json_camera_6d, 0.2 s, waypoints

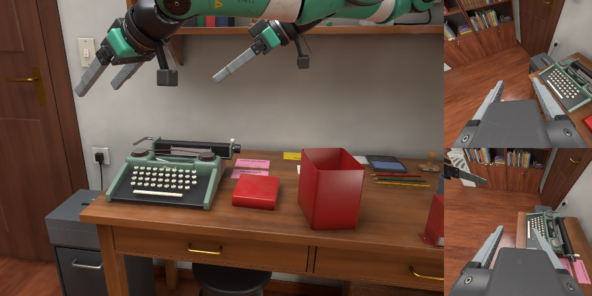R 1 -158 700, -78 52 34, 17 -35 92, 64. L -218 -111 581, -67 41 62, 54 -30 78, 64. Base. Camera 497, -1 -93 -36
{"right": {"position": [0.001, -0.158, 0.700], "rotation": [-0.600, -0.777, -0.190, 0.166, -0.354, 0.920], "gripper": 0.064}, "left": {"position": [-0.218, -0.111, 0.581], "rotation": [-0.511, -0.859, 0.023, 0.544, -0.302, 0.783], "gripper": 0.064}, "base": [0.000, 0.000, 0.000]}

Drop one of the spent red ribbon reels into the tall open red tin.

{"right": {"position": [0.001, -0.159, 0.701], "rotation": [-0.600, -0.777, -0.191, 0.168, -0.355, 0.920], "gripper": 0.064}, "left": {"position": [-0.218, -0.112, 0.581], "rotation": [-0.511, -0.860, 0.022, 0.545, -0.303, 0.782], "gripper": 0.064}, "base": [0.016, 0.018, -0.123]}
